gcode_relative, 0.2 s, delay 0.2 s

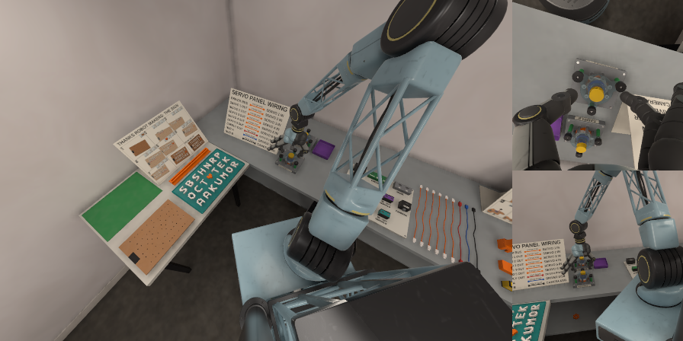R 573 -160 124, 1 -1 -100, 58 81 0, 76, tips 0 -48 174, 30 125 157, 0 51 178, -30 125 157. Base. Camera 9 186 872, 54 -13 -83, -24 -97 0

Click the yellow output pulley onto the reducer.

G91 G1 X-8.0 Y6.3 Z11.8 A0.0 B0.0 C0.0 S70.2
M100 (middle) 0.0 -1.1 -0.3
